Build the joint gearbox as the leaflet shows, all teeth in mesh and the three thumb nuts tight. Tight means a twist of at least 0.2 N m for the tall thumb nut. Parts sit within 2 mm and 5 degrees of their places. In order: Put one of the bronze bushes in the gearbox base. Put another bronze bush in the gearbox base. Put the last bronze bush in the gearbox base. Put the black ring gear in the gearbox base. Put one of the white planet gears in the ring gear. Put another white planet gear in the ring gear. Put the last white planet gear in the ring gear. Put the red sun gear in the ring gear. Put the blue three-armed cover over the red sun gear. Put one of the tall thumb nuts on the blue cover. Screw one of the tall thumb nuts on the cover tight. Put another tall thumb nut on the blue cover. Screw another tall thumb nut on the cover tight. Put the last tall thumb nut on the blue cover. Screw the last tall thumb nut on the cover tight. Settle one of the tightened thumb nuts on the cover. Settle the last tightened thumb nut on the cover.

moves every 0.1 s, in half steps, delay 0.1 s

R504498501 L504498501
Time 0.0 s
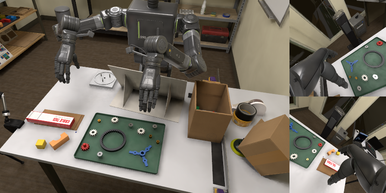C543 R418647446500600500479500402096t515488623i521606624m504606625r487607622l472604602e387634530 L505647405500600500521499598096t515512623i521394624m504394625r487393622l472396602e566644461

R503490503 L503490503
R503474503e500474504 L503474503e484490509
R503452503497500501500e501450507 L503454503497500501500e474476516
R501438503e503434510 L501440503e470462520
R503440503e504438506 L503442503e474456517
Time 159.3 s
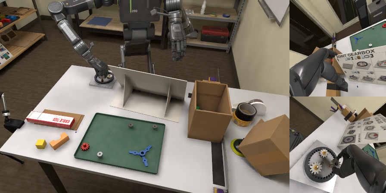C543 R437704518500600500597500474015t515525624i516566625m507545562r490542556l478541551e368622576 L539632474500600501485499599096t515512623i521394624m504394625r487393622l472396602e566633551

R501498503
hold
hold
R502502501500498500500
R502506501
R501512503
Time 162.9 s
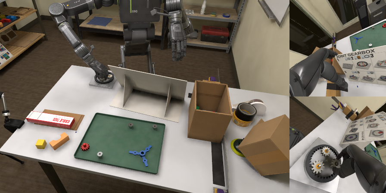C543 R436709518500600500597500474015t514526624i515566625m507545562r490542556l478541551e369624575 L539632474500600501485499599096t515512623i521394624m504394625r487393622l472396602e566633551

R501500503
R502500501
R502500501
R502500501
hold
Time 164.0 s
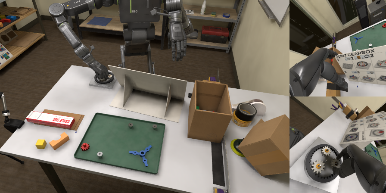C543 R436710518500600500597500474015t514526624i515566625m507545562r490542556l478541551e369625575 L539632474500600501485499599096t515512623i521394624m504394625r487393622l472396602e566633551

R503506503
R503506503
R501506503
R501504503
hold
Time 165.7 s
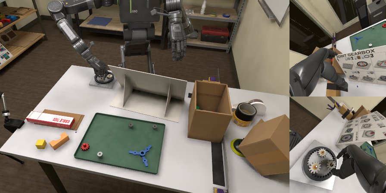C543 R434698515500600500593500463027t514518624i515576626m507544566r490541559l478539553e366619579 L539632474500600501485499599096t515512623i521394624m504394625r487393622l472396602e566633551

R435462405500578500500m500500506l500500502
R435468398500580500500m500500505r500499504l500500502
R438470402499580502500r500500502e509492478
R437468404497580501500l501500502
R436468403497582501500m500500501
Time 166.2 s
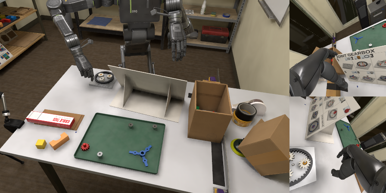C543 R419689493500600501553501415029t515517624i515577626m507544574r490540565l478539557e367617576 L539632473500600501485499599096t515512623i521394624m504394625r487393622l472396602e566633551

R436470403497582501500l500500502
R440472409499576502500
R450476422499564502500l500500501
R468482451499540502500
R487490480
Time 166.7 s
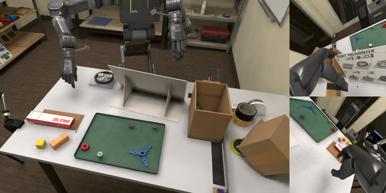C543 R404683471500600500496500400029t515517624i515577626m507544574r490541566l479539559e373619566 L539632473500600501485499599096t515512623i521394624m504394625r487393622l472396602e566633551

R498496499499504502500
hold
hold
hold
B502497504
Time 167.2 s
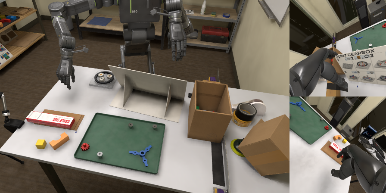C543 R403683470500600500492500400029t515517624i515577626m507544574r490541566l479539559e373619566 L539632474500600501485499599096t515512623i521394624m504394625r487393622l472396602e566633551

B510489516
B520479533
B530468548
B538461559
B542457565
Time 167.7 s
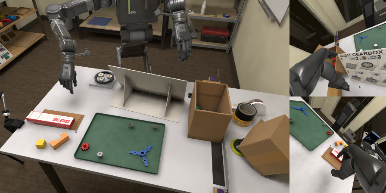C543 R412682452499600499502500400029t515517624i515577626m507544574r490541566l479539559e372619537 L547632469500600500475500597096t515512623i521394624m504394625r487393622l472396602e565633547

B543457567
B539461561
B532467551
B523476537
B512487521
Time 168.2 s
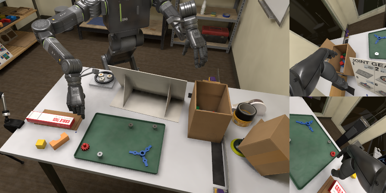C543 R435683413500600500524501403029t515517624i515577626m507544574r490541566l479539559e377619493 L562633458500600501455499589096t515512623i521394624m504394625r487393622l472396602e565634541

hold
hold
hold
hold
hold
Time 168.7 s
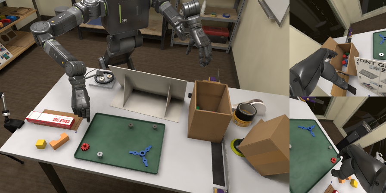C543 R438682411500600499526500403029t515517624i515577626m507544574r490541566l479539559e378619491 L565632460499600500453500588096t515512623i521394624m504394625r487393622l472396602e564633541

hold
hold
hold
hold
hold
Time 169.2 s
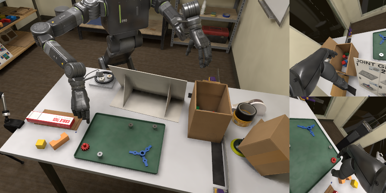C543 R438683411500600500526500403029t515517624i515577626m507544574r490541566l479539559e378619490 L564632459500600501453499588096t515512623i521394624m504394625r487393622l472396602e564633541

hold
R497512486500502500500t500503500i500496499
R492526467500506500500t500505500i500494499
R484550438500512500500i500495500
R479566418498514499500t500504500i500497500
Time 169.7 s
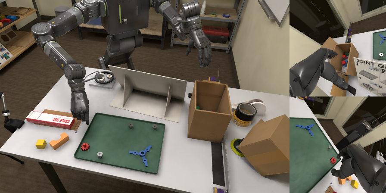C543 R437686406500600500523500403023t515520624i515573625m507544574r490541566l479539559e382621488 L564632459500600501453499588096t515512623i521394624m504394625r487393622l472396602e564633541

R479582423498514499500t500503500i500497500
R482582439497512501500t500503500i500496500
R490564466t500504500
R495540485497504501500t500508499i500493499m500500499
R499520497t500501500i500499500m499500500
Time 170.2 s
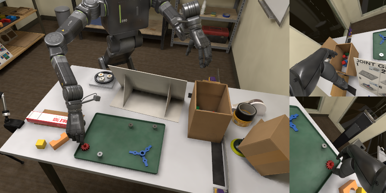C543 R433704392500600500515500401015t515525624i515568625m507544574r490541566l479539559e396630483 L564632459500600501453499588096t515512623i521394624m504394625r487393622l472396602e564633541

R501510503t500505499i500495499
Rt500498501i500502501m500500501
R501498503
R501498503500500500500
Rt500499500
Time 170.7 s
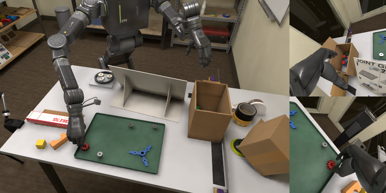C543 R433706391500600500514500401013t515527625i516567626m506544575r490541566l479539559e397631483 L564632459500600501453499588096t515512623i521394624m504394625r487393622l472396602e564633541

hold
R501498503
R501504503
R501510503
R501516503
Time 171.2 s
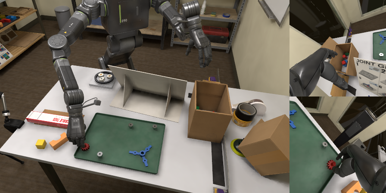C543 R433708391500600500514500401014t515526624i516567626m506544575r490541566l479539559e397632483 L564632459500600501453499588096t515512623i521394624m504394625r487393622l472396602e564633541

R501516503
R501514503
R501508503
R501504503
hold
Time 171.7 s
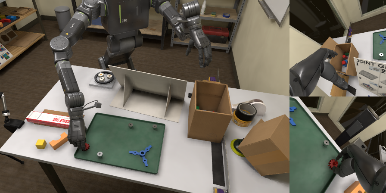C543 R433711391500600500514500401014t515526624i516567626m506544575r490541566l479539559e399634483 L564632459500600501453499588096t515512623i521394624m504394625r487393622l472396602e564633541

R500498504
hold
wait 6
R501494503
hold
hold
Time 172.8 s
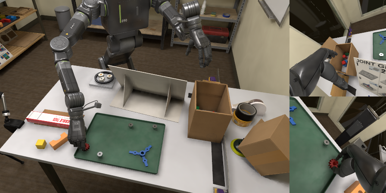C543 R433711391500600500514500401014t515526624i516567626m506544575r490541566l479539559e399634483 L564632459500600501453499588096t515512623i521394624m504394625r487393622l472396602e564633541

hold
R501498503t500503500i500496500
R501500503t500506500i500494500
R501500503498500499500i500494500
Rt500505500i500493500
Rt500505500i501494500
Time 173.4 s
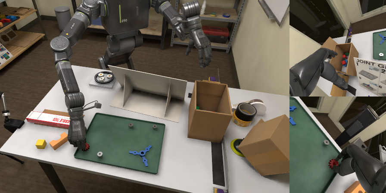C543 R433712391500600499514499401006t515532624i516561626m506544575r490541566l479539559e399634483 L564632459500600501453499588096t515512623i521394624m504394625r487393622l472396602e564633541

R500496504t500505500i501493500
Rt500503499i501495498m500500499
Rt500507497i501491496m500500497r500500498l500500498
Rt501512496i502488495r500500497l501500497
Rm500500497r500500497
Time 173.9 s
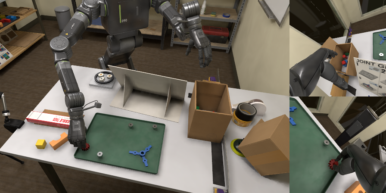C543 R433712391500600499514499401003t515533624i516557626m506544573r490541565l479539558e399634483 L564632459500600501453499588096t515512623i521394624m504394625r487393622l472396602e564633541

Rt502513496m500500497r500500497l501501497
R501486503m500500497r500500497
R500466504500498500500m500500497r500500497l500500498e490480498
R500440517500488500500t502511497m500500497r500500497l500500498e464464505
R501420541500472500500
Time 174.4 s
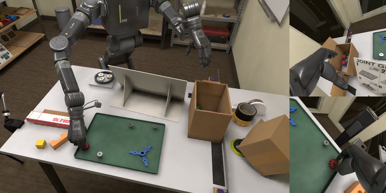C543 R433708391500600499515499401002t515534624i516557626m506544568r490540560l479540554e396631483 L564632459500600501453499588096t515512623i521394624m504394625r487393622l472396602e564633541

R501426574500452500500m500500497r500501497l500501498
R502446602500434500500
R503472620502424501500t502512496m500500497
R506488630502418501500m500501498r499501499l500501499
R507494632503418499500
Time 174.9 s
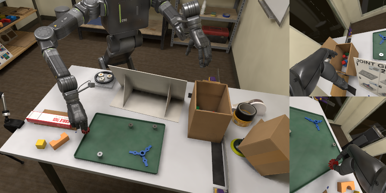C543 R433696411499600499557499418002t515534624i516557626m507544564r490541557l479541552e375623493 L564632459500600501453499588096t515512623i521394624m504394625r487393622l472396602e564633541

R507498632501418498500
R508496630501418498500
R507496632503416499500
R506496630503418499500
R503498631503418499500
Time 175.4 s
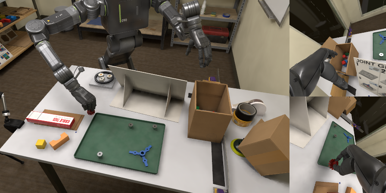C543 R435696441500600499596500471002t515534624i516557626m507545563r490542556l478541551e364620503 L564632459500600501453499588096t515512623i521394624m504394625r487393622l472396602e564633541

R504498629500418500500
R505496631502416501500
R506496630502416501500
R505498631503418499500
R504500629503418499500
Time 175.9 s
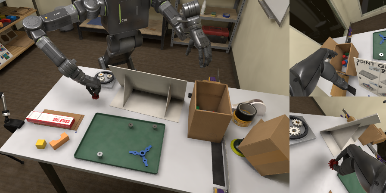C543 R436696471500600499593500536002t515534624i516557626m507545563r490542556l478541551e361618507 L564632459500600501453499588096t515512623i521394624m504394625r487393622l472396602e564633541

R504500629502418501500
R507500628502418501500e508506490
R507498628502418501500e513508484
R507500628500418500500
R506504630500418500500
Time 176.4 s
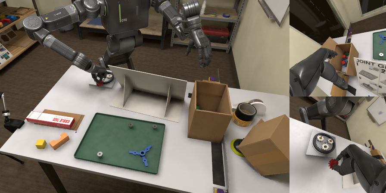C543 R437696501500600500551500586002t515534624i516557626m507545563r490542556l478541551e363619505 L564632459500600501453499588096t515512623i521394624m504394625r487393622l472396602e564633541

R506510623502424501500
R505518612502430501500
R505524584502448501500
R503526551500468500500
R502522522500486500500t503511497r500501499
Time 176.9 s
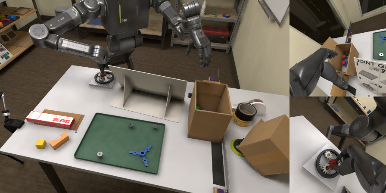C543 R438700526500600500498500600002t515534624i516557626m507545563r490542556l478541551e370629499 L564632459500600501453499588096t515512623i521394624m504394625r487393622l472396602e564633541

R500516506
R501508503
hold
hold
R499498502
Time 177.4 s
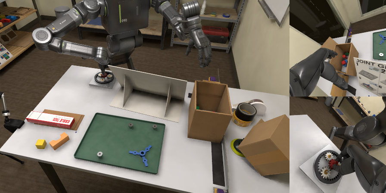C543 R438703528500600500495500600002t517534624i516557626m507545563r490543556l478541551e371630499 L564632459500600501453499588096t515512623i521394624m504394625r487393622l472396602e564633541

hold
hold
R501500503502496501500
R501502503502492501500
R501502503
R499502502
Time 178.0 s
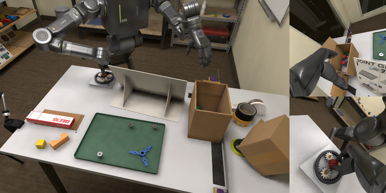C543 R438704528500600501492499600002t517534624i516557626m507545563r490543556l478541551e372631498 L564632459500600501453499588096t515512623i521394624m504394625r487393622l472396602e564633541

R499502502
R501504503
R501504503
R501504503
R501504503
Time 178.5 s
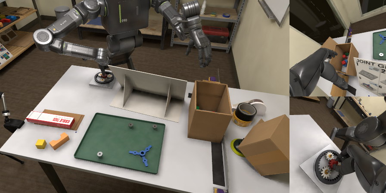C543 R438705528500600501491499600002t517534624i516557626m507545563r490543556l478541551e372632498 L564632459500600501453499588096t515512623i521394624m504394625r487393622l472396602e564633541

R501506503
R501506503
R501506503
R501506503
R501508503
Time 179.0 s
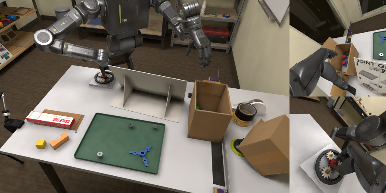C543 R438707528500600501491499600002t517534624i516557626m507545563r490543556l478541551e373632498 L564632459500600501453499588096t515512623i521394624m504394625r487393622l472396602e564633541

hold
hold
hold
R499496502t500509497i501491497
Rt500503499i500497499
R500494500t500499500i500501500
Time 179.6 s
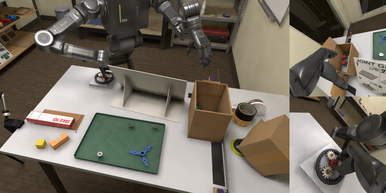C543 R438708528500600501491499600003t516533624i516557626m507545563r490543556l478541551e373633498 L564632459500600501453499588096t515512623i521394624m504394625r487393622l472396602e564633541

R502490501i500501500
R500476500500504500500t500498500i500502500
R498460495500512500500t501498500i500502500
R491450468500532500500t500495500i499507500m500500502r500499501l500499501
R485452440498554499500t499495500i499507500m500501504r500497503l501498503
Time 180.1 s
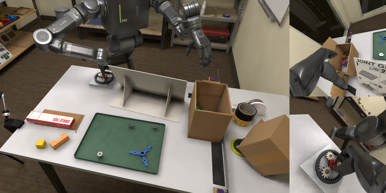C543 R438703527500600501496499600007t517530624i516561626m507545563r490543556l478541551e369628500 L564632459500600501453499588096t515512623i521394624m504394625r487393622l472396602e564633541

R480464416498572499500m500499506r500498506l501498505
R478476409500580500500m500499504
R478482405500582500500m500498505r500500503
R478486405500580500500r500500502l500500502
R478486405498580499500m500499503r500500502
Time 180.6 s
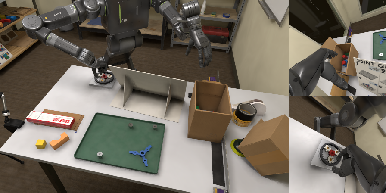C543 R433696506501600501553499585014t515526624i515567626m507543571r490540562l479539556e358615511 L564632459500600501453499588096t515512623i521394624m504394625r487393622l472396602e564633541

R478486405498580499500m500500502r500500502l500500502
R477484407498580499500r500500502l500500502
R478484405498580499500m499501501r500500502
R476484404498580499500l500500501
R478486405500582500500
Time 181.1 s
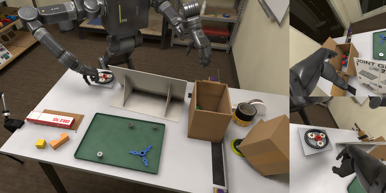C543 R427693483501600500594499534014t515526624i515567626m506543573r490540565l479539559e354608517 L564632459500600501453499588096t515512623i521394624m504394625r487393622l472396602e564633541

R478486405500582500500m500500501
R478486405499582502500
R476484404497580501500
R478484405497580501500
R480484406498580499500
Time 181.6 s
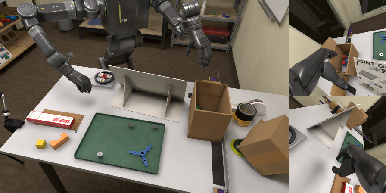C543 R421690459500600500595500468014t515526624i515567626m506543574r490540566l479539559e353607518 L564632459500600501453499588096t515512623i521394624m504394625r487393622l472396602e564633541

R482484406498580499500
R480484406497580501500
R480484406499580502500
R481484404499582502500
R481484404497582501500
